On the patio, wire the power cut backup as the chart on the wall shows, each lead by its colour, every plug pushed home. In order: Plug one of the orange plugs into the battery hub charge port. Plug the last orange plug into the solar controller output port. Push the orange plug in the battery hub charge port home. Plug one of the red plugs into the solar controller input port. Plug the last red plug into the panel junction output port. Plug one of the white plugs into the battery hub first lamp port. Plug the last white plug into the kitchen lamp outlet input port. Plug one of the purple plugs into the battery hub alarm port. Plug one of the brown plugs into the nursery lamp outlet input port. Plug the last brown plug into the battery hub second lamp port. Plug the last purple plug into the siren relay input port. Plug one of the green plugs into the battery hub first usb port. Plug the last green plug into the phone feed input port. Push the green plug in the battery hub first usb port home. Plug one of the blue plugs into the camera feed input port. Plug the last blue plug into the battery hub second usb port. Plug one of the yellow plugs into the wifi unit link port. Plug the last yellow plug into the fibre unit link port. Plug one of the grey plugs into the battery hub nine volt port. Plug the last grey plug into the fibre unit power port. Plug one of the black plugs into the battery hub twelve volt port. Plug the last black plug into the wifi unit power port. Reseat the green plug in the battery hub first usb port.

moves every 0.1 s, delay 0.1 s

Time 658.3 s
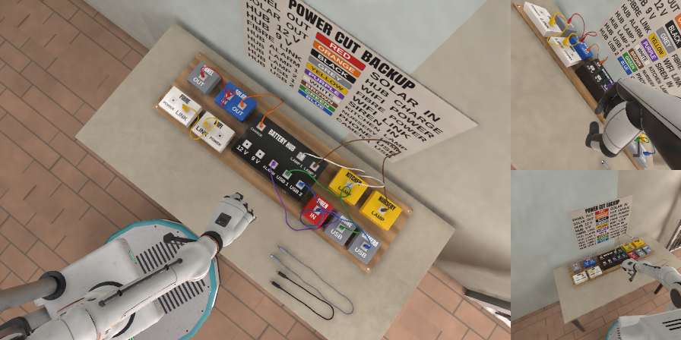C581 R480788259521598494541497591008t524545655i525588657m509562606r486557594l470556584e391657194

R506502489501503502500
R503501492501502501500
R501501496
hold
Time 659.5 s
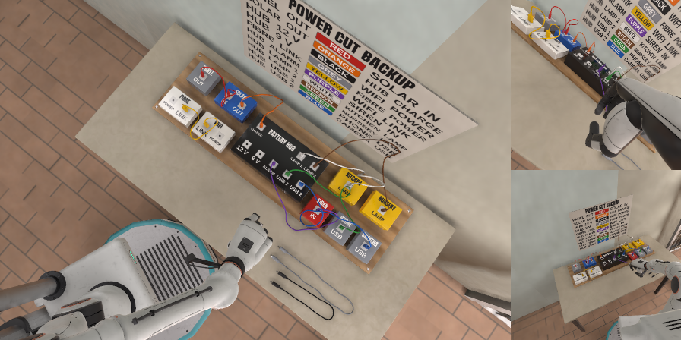C581 R491793244504600503552496585008t524545655i525588657m509562606r486557594l470556584e403660194

R528518466508505512500
R527519467508504511500
R526519469509503510500
R525517471508502508500
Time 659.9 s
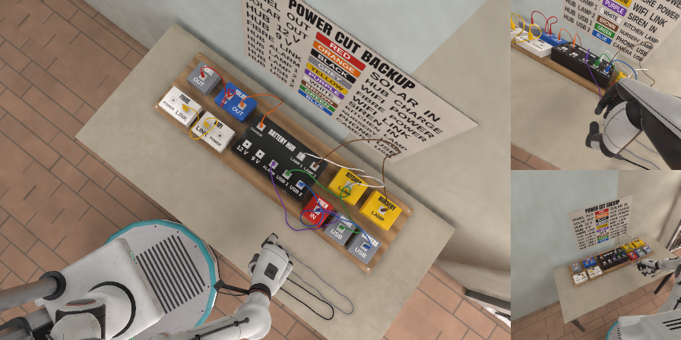C581 R502800231486598516558495581008t524545655i525588657m509562606r486557594l470556584e423667189

R521515475507501507500
R515511481505500505500
R509508488503500502500
R503504495
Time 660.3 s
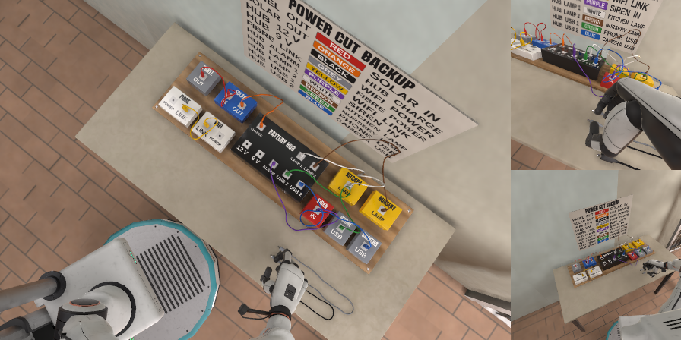C581 R510806220475593527560493580008t524545655i525588657m509562606r486557594l470556584e438678182

R501503498
hold
hold
hold
hold
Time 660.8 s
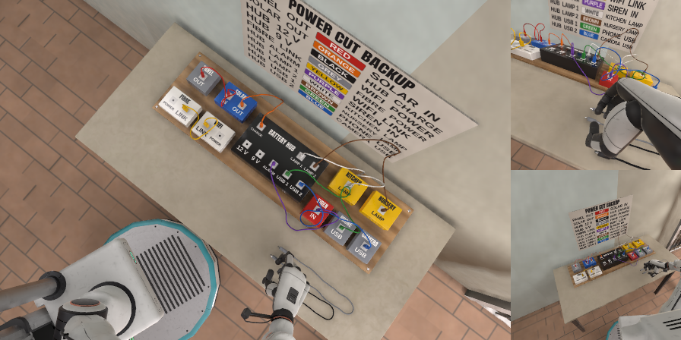C581 R511807219475593528560492580008t524545655i525588657m509562606r486557594l470556584e440679181

hold
R499500501
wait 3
R500503500t500501500
R500504500
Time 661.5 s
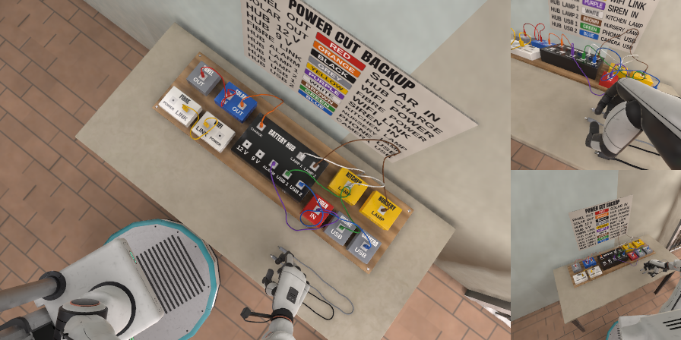C581 R511807219475593528560492580008t524545655i525588657m509562606r486557594l470556584e439679181

R500506501500500501500
R501507502
R502509503
R502511504
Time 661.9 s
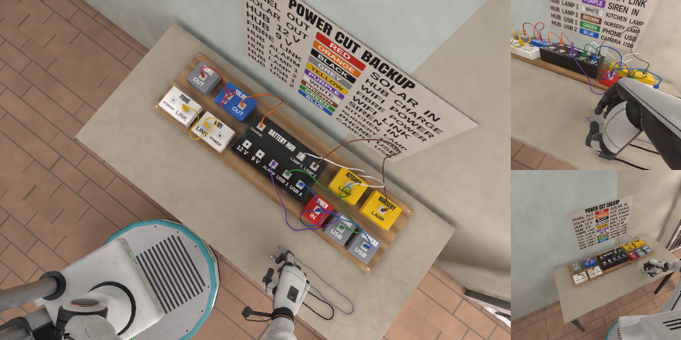C581 R512809220474593528560493580007t524546655i525588657m509562606r486557594l470556584e441680182

R502513505
R502513505
R503512505
R503512504
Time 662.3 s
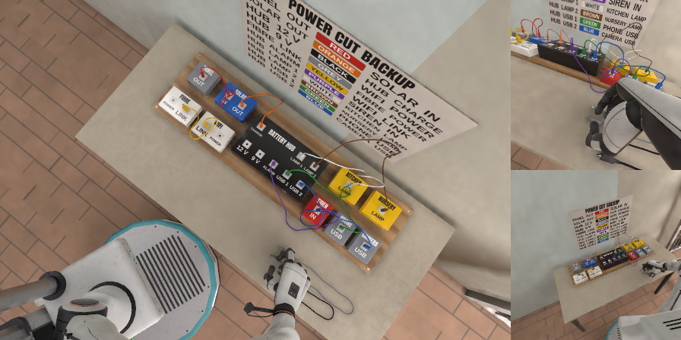C581 R513813221474593528560493580007t524546655i525588657m509562606r486557594l470556584e444683182

R502510504
R501509503
R500507502
R500504501
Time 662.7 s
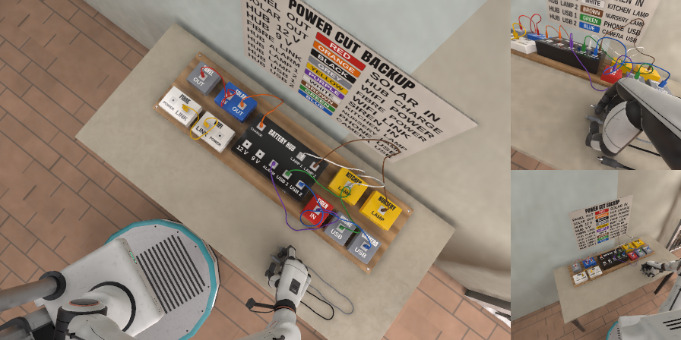C581 R514817223474593528560493580007t524546655i525588657m509562606r486557594l470556584e446686183

R500502500
Ri500499499
hold
hold
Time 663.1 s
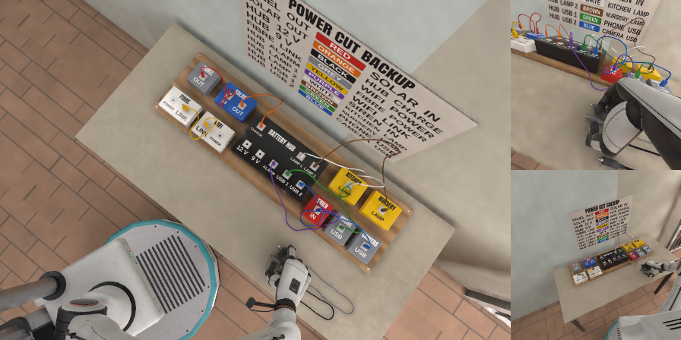C581 R514818223475593528560493580007t524546655i525588657m509562606r486557594l470556584e447686183

hold
hold
hold
R499502499
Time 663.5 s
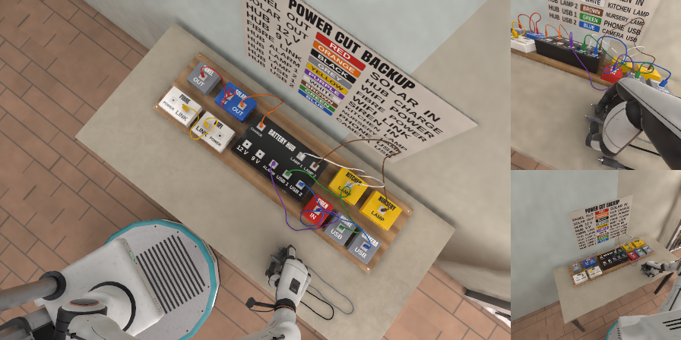C581 R514818223475593528560493580007t524546655i525587656m509562606r486557594l470556584e447686183

hold
hold
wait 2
Ri500500501
Ri499500501
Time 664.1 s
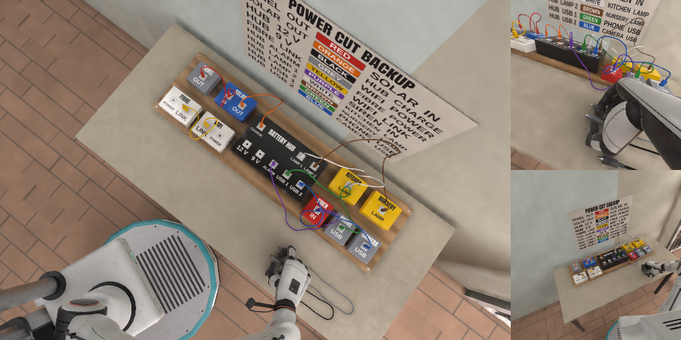C581 R514818223475593528560493580007t524546655i525587656m509562606r486557594l470556584e447686183

R500502500
hold
Ri500499500
hold
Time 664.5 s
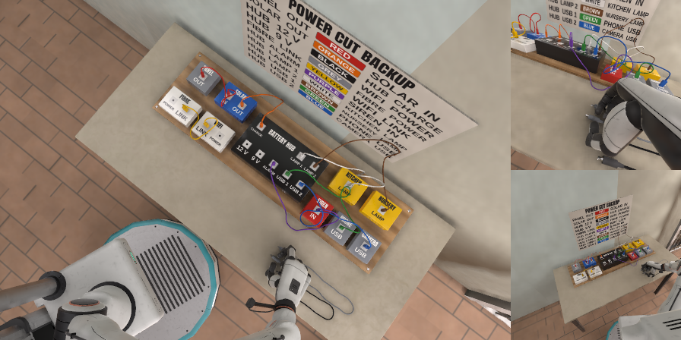C581 R514818223475593528560492580007t524546655i525587657m509561606r486557594l470556584e447686183

hold
hold
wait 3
Rt500504500i500496500
R499502501501500500500t500505500i501495500
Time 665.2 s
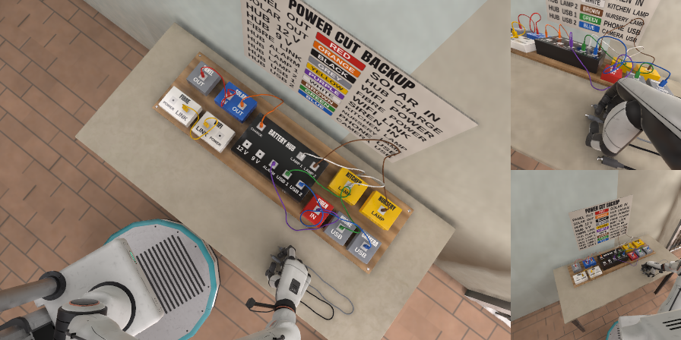C581 R514818223475593528560492580006t524546655i525587657m509561606r486557594l470556584e447686183

Ri501494500
Rt500503500i501494500
R499502500501499500500t500503500i500495500
Rt500503500i500495500
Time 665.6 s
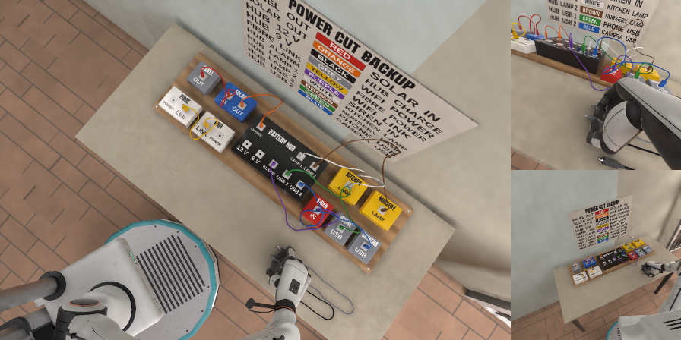C581 R514818223475592529560491579000t525551655i526580657m509562606r486557594l470556584e447686182

R500502500t500499499i500499499
Rt500501498i500497498m500500499r500500499l500500499
Rt500504497i501495497m500500496r500500496l500500497
Rm500499495l501500496
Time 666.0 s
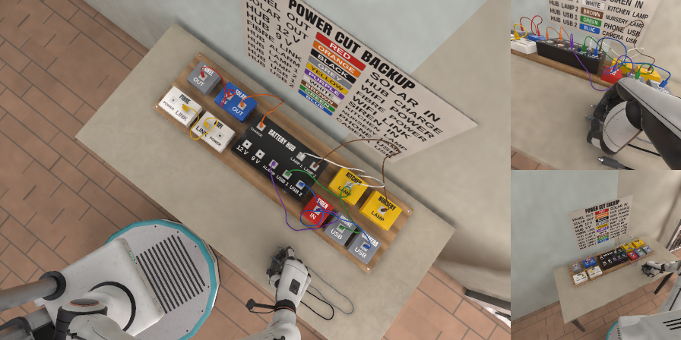C581 R514818224475592530559491580000t524552654i526578657m509561605r486557594l470556584e447687182

R500502500i501496498m500500495r500500496l501501496
Rt500503499i500497499m500500495r500500496l501501496
Rm500500495r500500496
Rt500504499m500500496r500501496l500501497
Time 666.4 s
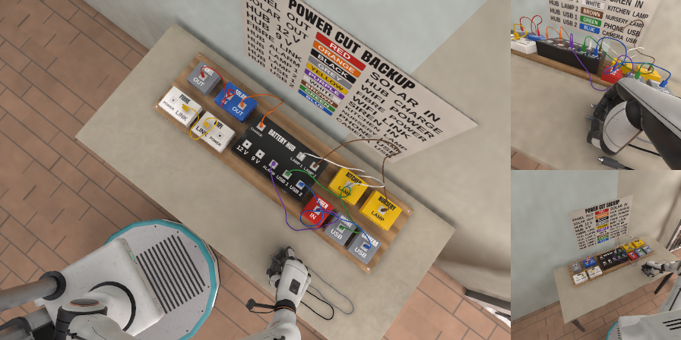C581 R514818224475592530559491580000t524552654i526578657m509561599r486557588l470557579e448687182

Rt501505498i501496498m500500496r500501496l500501497
R500500500t501506498i501494497m500501496r500501496l500501497
R499499500t501507497m500501496r500501497l500501497
R499497500t501506498i501495497m500501497r499501497
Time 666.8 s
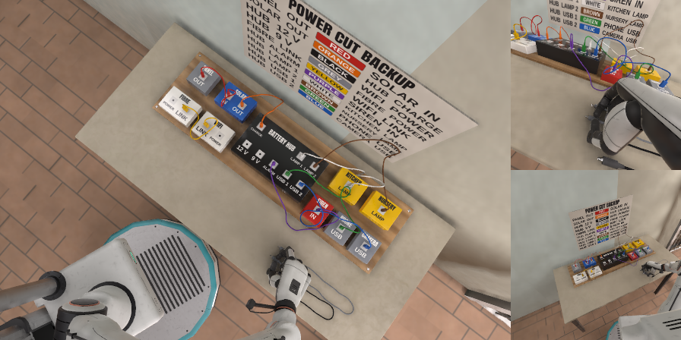C581 R514818223475592529559491580000t524552654i526578657m509562593r486558583l470558575e447687182

R499495500t501503498i501497498m500502498r499502498
R499492500m500501500
R499490500m500500501r500501500l501500501
R500489500t500503499m500499502r500501501
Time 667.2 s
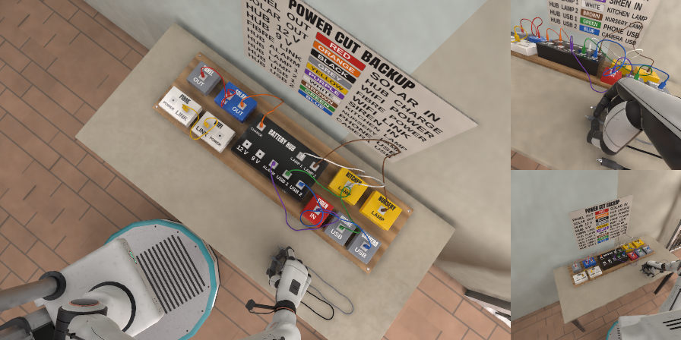C581 R514816224475592530560491580000t525552654i526578657m509564590r486560581l469559573e446685182

R499489500
R499488500
R499488500
R500489500
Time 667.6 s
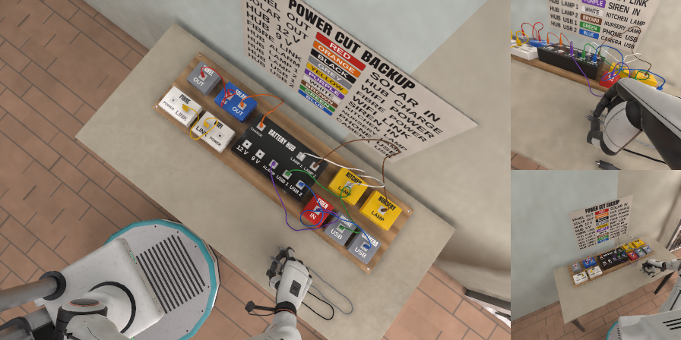C581 R514810224475592529559491580000t524552654i527578657m509563592r486560582l470559574e443682183

R500490501
R500493500
R500497500500500500500
hold
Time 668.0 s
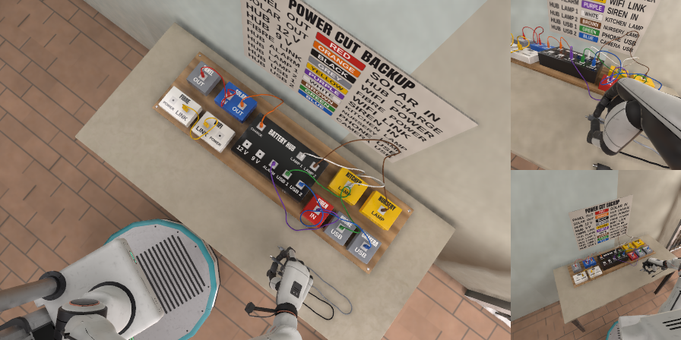C581 R514806224475592529559491580000t524552654i527578656m509563592r486560582l470559574e441680183

hold
hold
R499498502500499498500
R498494505500498496500
R497490508501497494500
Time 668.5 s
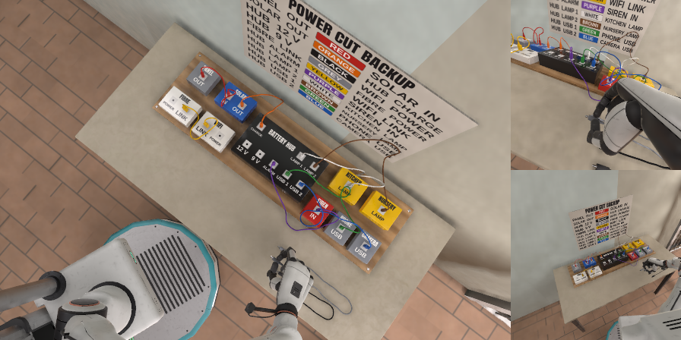C581 R514805224476592529559490580000t524552654i527578656m509563592r486560582l470559574e440680183

R496487511501496493500
R495482515501495491500
R494479519502494489500
R494481521502493488500
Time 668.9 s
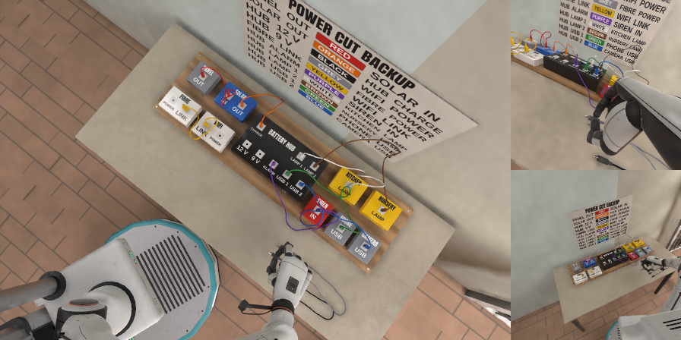C581 R513798229485594529553483583000t524552654i527578656m509563592r486560582l470559574e435675185

R493484522502493488500t501504498i500496498
R492487523502493488500t501505498m500501499r500500499l500500499
R492490522502493488500t501506498i501495498m500501498r500501498
R492492522502493488500t501507497i501494497
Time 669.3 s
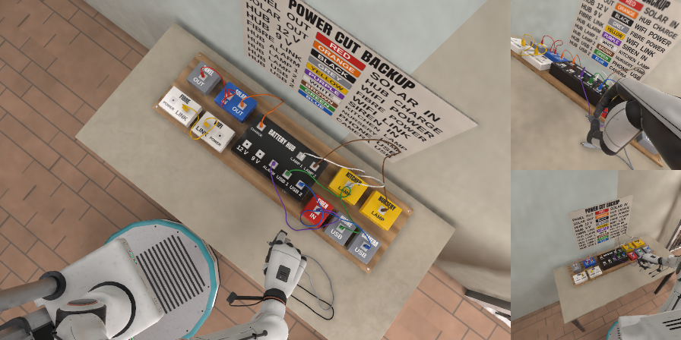C581 R511791238500595530539472588000t525552654i526578656m509563592r486560582l469559574e427670189

R491492523502492487500i501493497
R491492522502493487500t501508496m500500499l500501499
R491492522502493487500r499500499
R491493522501493487500
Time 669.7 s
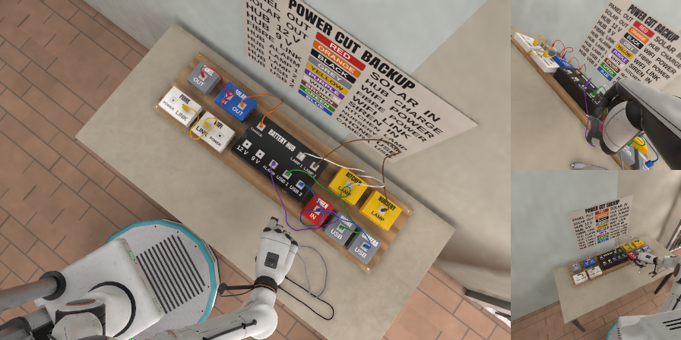C581 R508786248515593533523465591000t525552655i526578657m509564590r486561580l469559573e422667191

R490493523501493487500t501507497
R490492524501493486500
R489491524501493486500
R490492522501494487500t501508496
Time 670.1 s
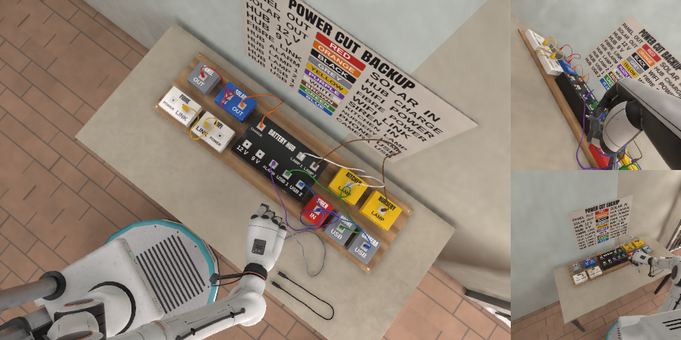C581 R505782259530589536506461592000t525552655i526578657m509564589r485561580l468560572e417665194

R492493521501494487500
R492495522500494487500
R491496524500494486500
R491499526500493486500
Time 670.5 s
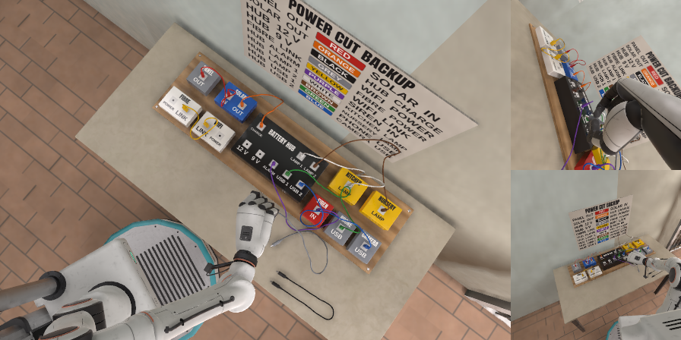C581 R502778269544581539490462592000t525552655i526578657m509564589r485561580l468560572e413663196

R493500528500493485500
R494502527499494486500
R493503526499494487500
R493503526499494487500
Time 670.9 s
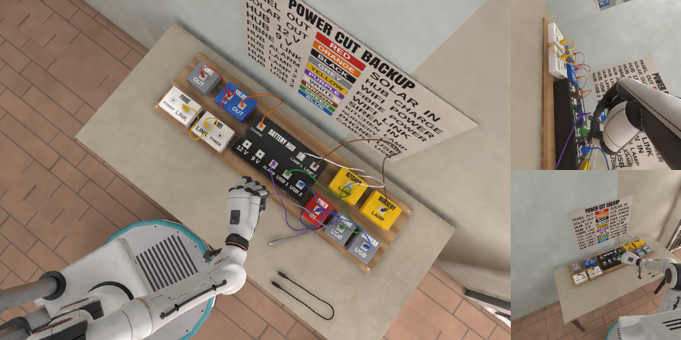C581 R500777281557571542473467591000t525552655i526578657m509564589r485561580l468560572e412663200

R493503528499494486500
R493503528499494486500
R494503527499494487500
R495504527498495487500
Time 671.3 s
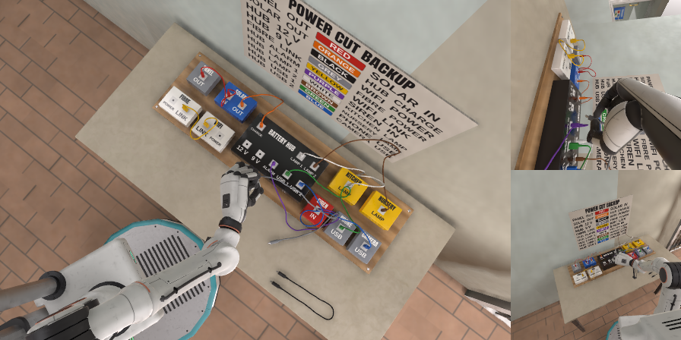C581 R497777293566559546460476588000t525552655i526578657m509564589r485561580l468560572e413664205

R497505528498495486500
R501509527498495486500
R505512526498496487500
R507513522498498490500
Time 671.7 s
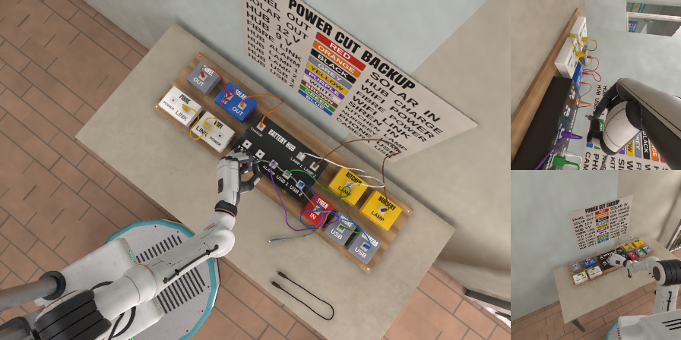C581 R497779305574547549450489586000t525552655i526578657m509564589r485561580l468560572e416667212

R507511517498498493500
R506509512499498495500
R504507507500499496500
R502503503t500506497i501494497r500501499
